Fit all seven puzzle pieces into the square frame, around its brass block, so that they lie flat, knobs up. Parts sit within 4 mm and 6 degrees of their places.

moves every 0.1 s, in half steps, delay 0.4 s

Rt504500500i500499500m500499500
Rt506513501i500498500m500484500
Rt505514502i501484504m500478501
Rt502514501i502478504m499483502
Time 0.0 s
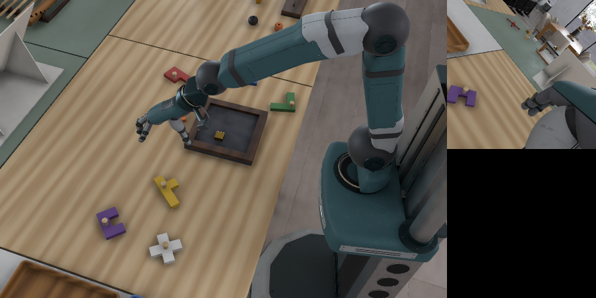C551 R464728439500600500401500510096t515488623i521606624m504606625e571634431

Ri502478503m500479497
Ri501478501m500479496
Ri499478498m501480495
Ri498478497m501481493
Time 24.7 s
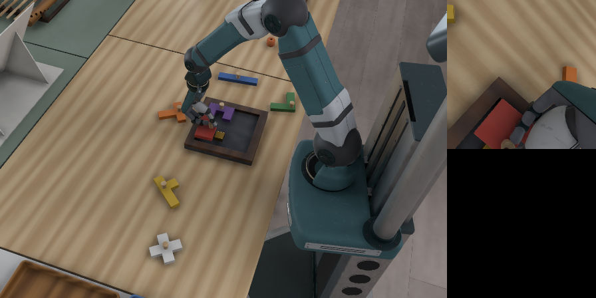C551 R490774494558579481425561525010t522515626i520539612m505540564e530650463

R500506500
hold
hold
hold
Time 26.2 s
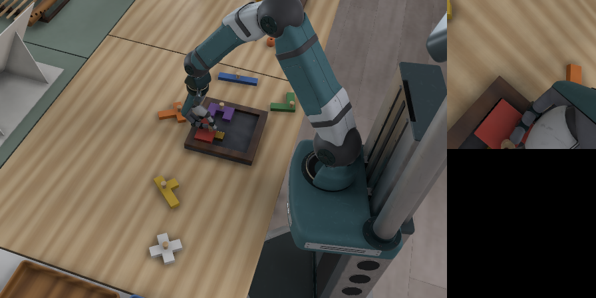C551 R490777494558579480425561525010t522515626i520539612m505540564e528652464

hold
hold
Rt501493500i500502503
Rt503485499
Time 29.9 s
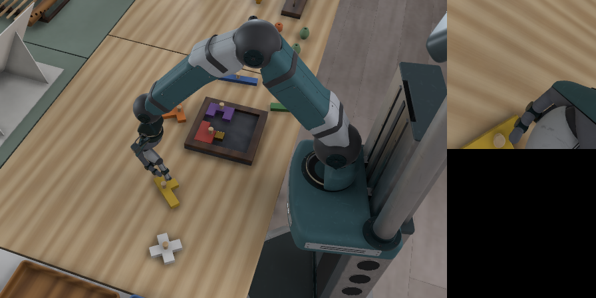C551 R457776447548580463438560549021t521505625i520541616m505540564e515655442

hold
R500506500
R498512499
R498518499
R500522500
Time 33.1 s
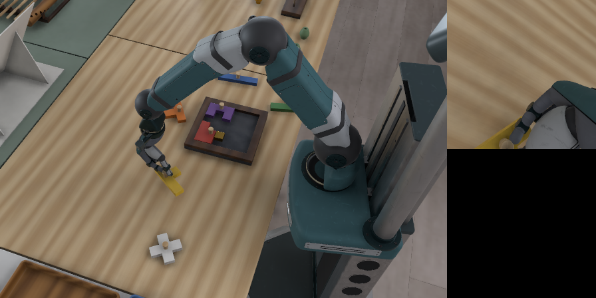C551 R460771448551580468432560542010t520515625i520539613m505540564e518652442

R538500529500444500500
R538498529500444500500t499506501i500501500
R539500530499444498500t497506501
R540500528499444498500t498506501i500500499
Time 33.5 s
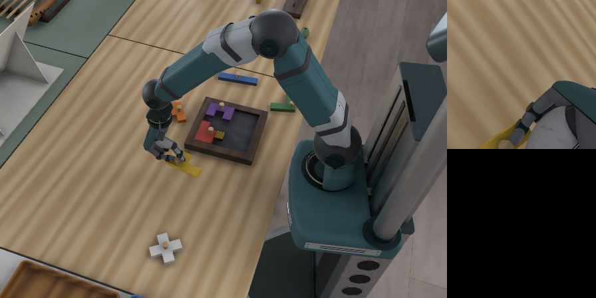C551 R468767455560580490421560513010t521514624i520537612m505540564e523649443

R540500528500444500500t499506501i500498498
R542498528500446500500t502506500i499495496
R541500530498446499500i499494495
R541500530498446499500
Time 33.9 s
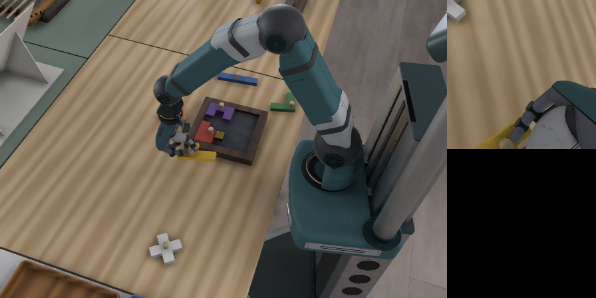C551 R476767462559579514423561481009t520516625i520540613m505540564e526647445

R541500530498448499500
R543498531498448499500
R543500531498448499500
R541500530498450499500
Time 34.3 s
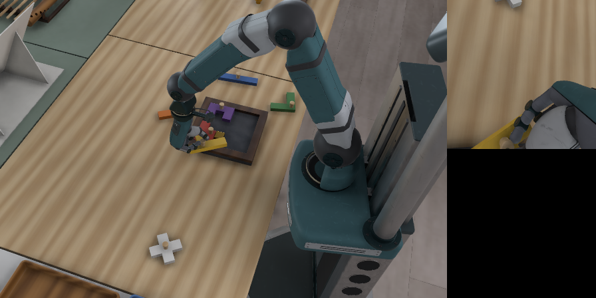C551 R484767469549580536436560452010t520515626i520540612m505540564e531644446

R541500530498450499500
R543498533500452500500
R543498533500452500500
R543500531498454499500
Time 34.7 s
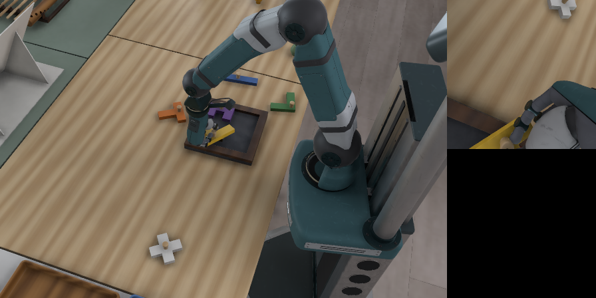C551 R493767476532580551459560431010t520515626i520539612m505540564e537642447

R541500530498456499500
R538500529498460499500
R531504523500470500500
R520510516500478500500
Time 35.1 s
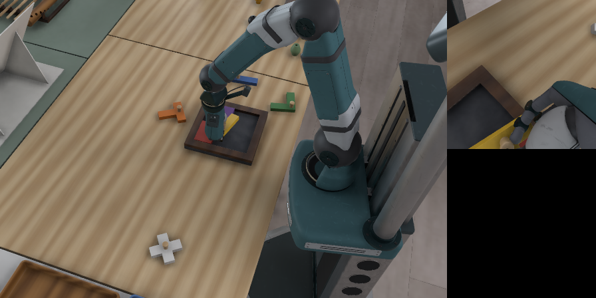C551 R501767484512580559486560421010t520515626i520539612m505540564e542640447

R510512509500488500500
R505510504
hold
R500502500500500500500
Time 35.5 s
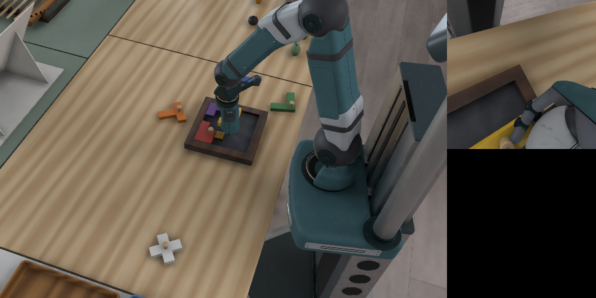C551 R508768489496580559507559420010t520515626i520539612m505540564e547639448

hold
hold
R496504501505506505500
R494510500511512513500
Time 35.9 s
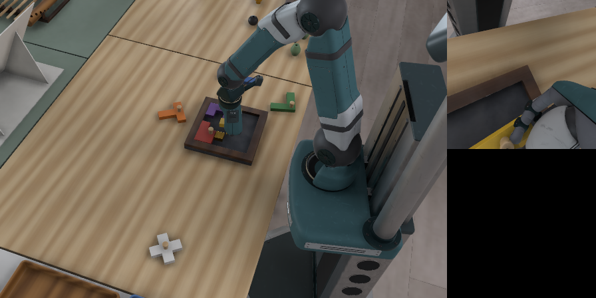C551 R509770490494581559510559420010t520515626i520539612m505540564e546639450

R496508501509510513500
R498506499506506508500
R500510500
R500516500
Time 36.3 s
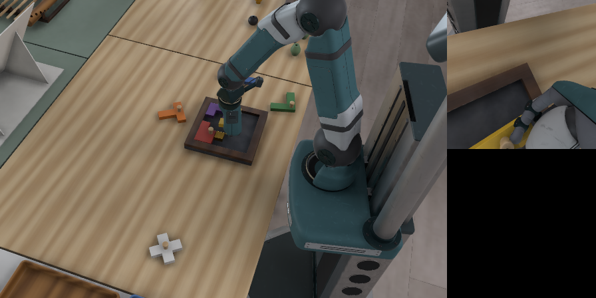C551 R508770491494579561506561421010t520515626i520539611m505540564e546639450

R500516500
R500514500
R501512498
R500510500
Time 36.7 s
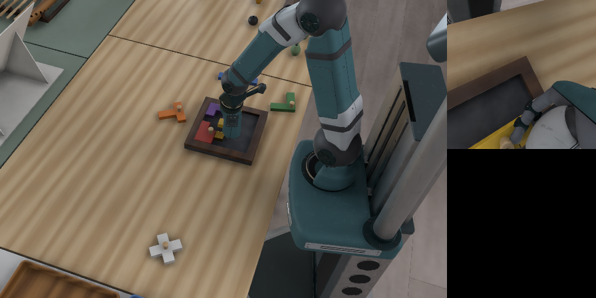C551 R508772491492576564499564423010t520515626i520539611m505540564e546639450

R500510500
R500510500
R498512499
R497512497
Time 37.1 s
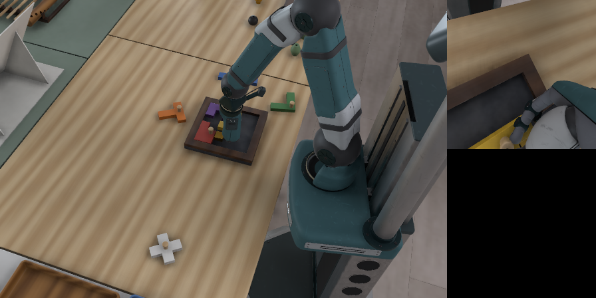C551 R508775491492576564499564423010t520515626i520539611m505540564e544640452

R497510497
R499508498
hold
hold
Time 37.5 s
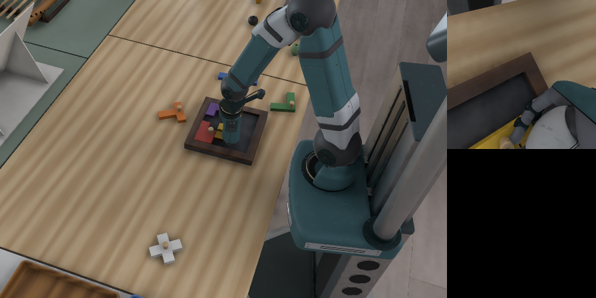C551 R507778491492576564499564423010t520515626i520539611m505540564e542641453

hold
Rt505485499i500502502
Rt506485499
hold
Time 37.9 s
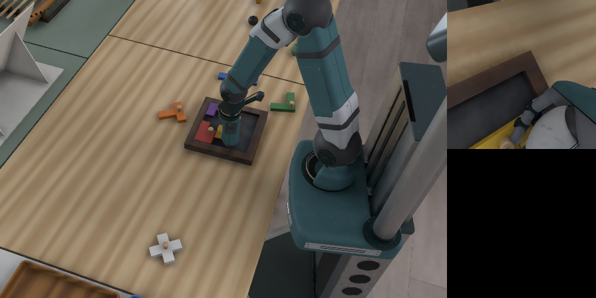C551 R507779490492576564499564423010t520515626i520539612m505540564e540642454

Rt500489498i500501502
Rt497497499i500500501
Rt496501500
R500502500t497506500i500500501
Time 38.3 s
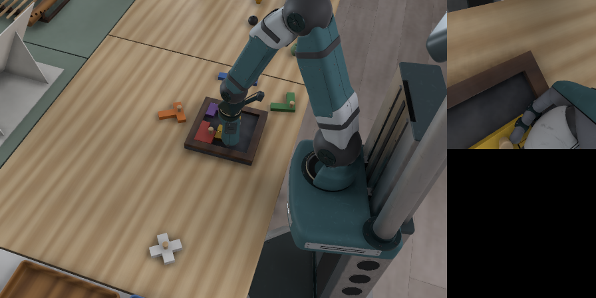C551 R507779490492576564499564423022t524503626i520541613m505540564e540642454

hold
hold
Rt500502500i500500501
hold
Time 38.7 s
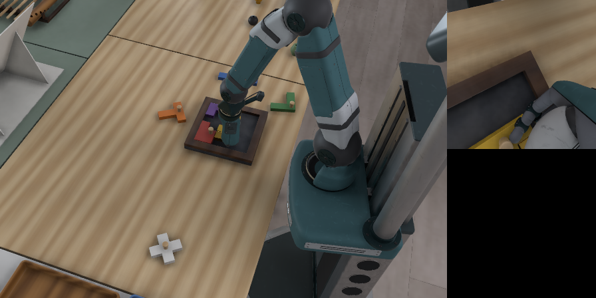C551 R507779490492576564499564423026t522499625i520541614m505540564e540642454

hold
R499488496
R500476494
R503468497
R505464504500504500500
R515472514500518500500
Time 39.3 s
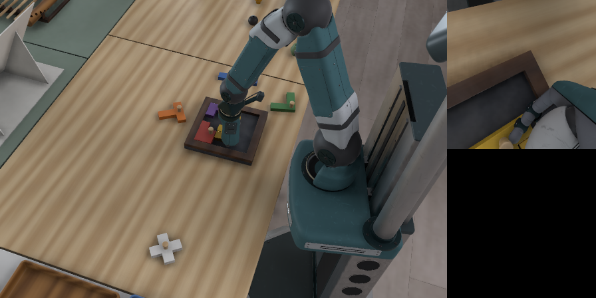C551 R507779490492576564499564423021t521504625i520541616m505540564e540642454

R527484524498534499500
R541494538496554499500
R551498549496568501500
R559500556496578501500
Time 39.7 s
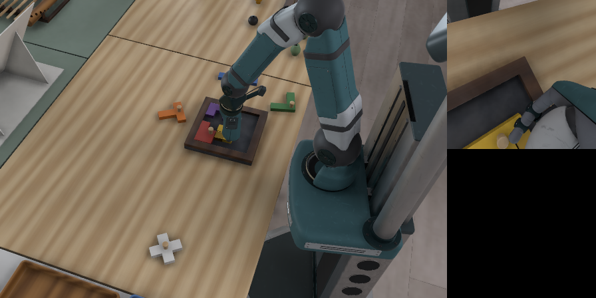C551 R508772490493576564497564423021t521504625i520541616m505540564e545639450

R562500561496582501500
R565500564496582501500
R565500564496582501500
R567500564496582501500
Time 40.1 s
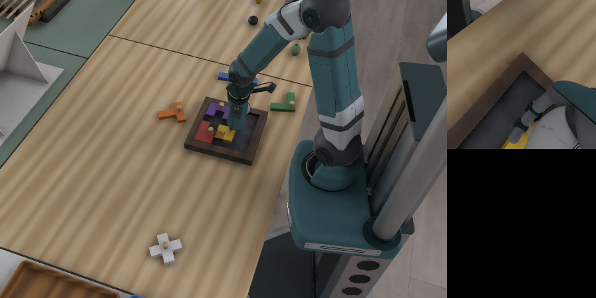C551 R518771498520578559466562429021t521504625i520541616m505540564e548639452

R567500564496582501500
R569500565496582501500
R569500565496580499500
R566504560496576499500
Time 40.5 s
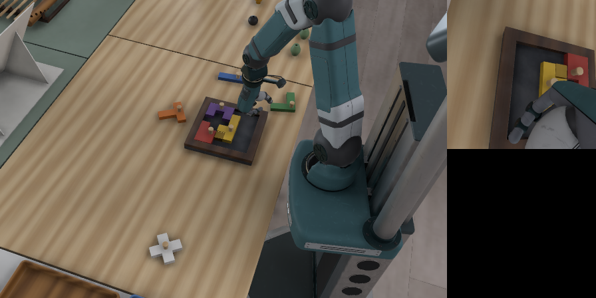C551 R532771510549580535431560460021t521504625i520541616m505540564e551641460

R560510554498568499500
R546518542500552500500
R533524530500536500500
R516524517500518500500
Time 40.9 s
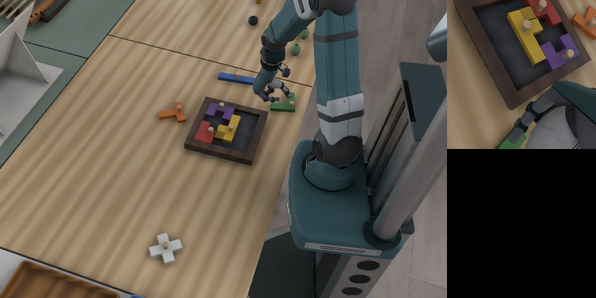C551 R547771523560580499420560504021t521504625i520541616m505540564e556644470

R507518506500506500500
R500510500
hold
hold
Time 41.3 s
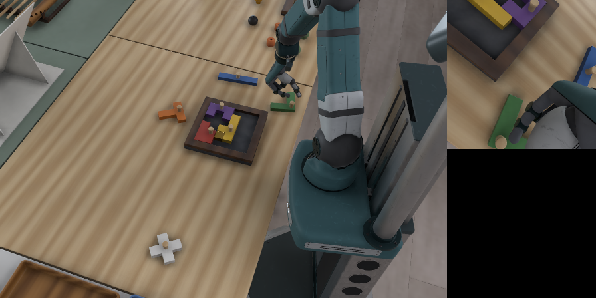C551 R556776530556580477426560530021t521504625i520541616m505540564e560649479

hold
R498504501
R498510501
R498518501
R499522502
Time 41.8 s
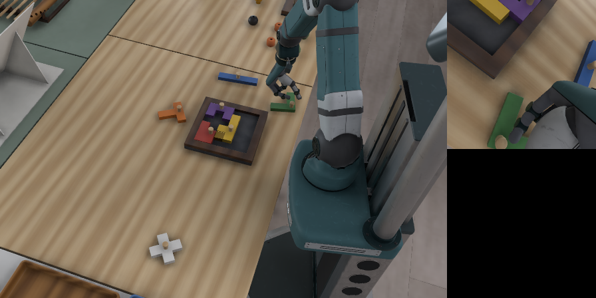C551 R556777530555580476426560531021t521504625i520541616m505540564e560650481

R500522500
R500518500
R501512498
R502506499
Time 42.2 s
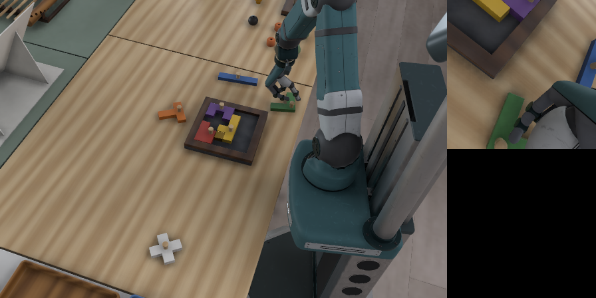C551 R556780530555580477426560531021t521504625i520541616m505540564e560651483

hold
hold
hold
Rt499514500i500499498
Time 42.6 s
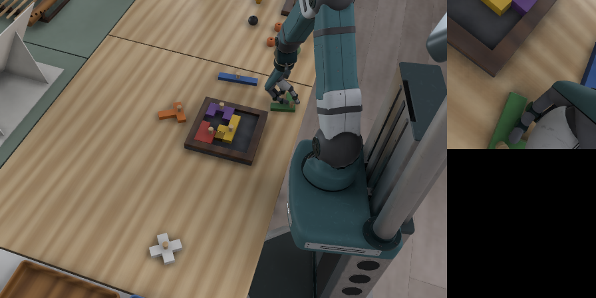C551 R556783530555580477426560531021t521504625i520541616m505540564e559653485

hold
Rt499512500i500499498
Rt500507500i500498498
Rt500510500i500497497
Rt500510500i500495496
Rt501510500i500494496
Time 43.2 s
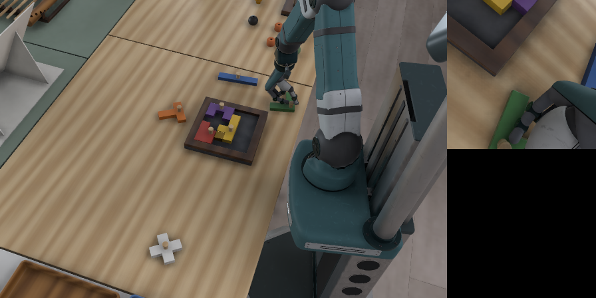C551 R556784530555580477426560531012t521513625i520540614m505540564e560653485

Rt503510500i500494495
Rt503509500i500494495
Ri499494495
Rt499497499i500502502
hold
Ri500505504
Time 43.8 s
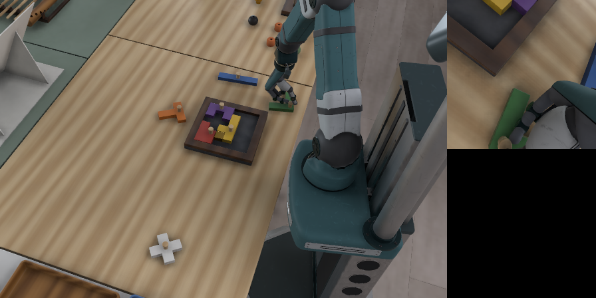C551 R556783530555580477426560531009t520516626i520539613m505540564e560653485

Rt500487500i500503503
Rt500487500
Ri500502502
Rt500493500i500502502
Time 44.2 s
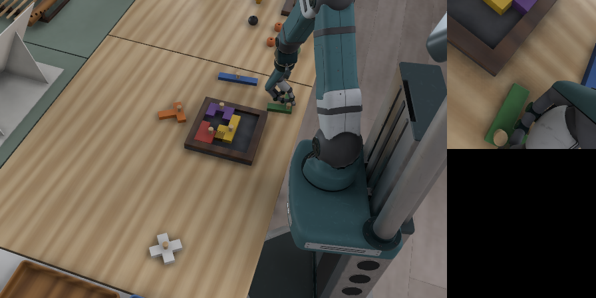C551 R556784530555580477426560531003t521521625i520536611m505540564e560653485

Rt500495500
hold
hold
hold
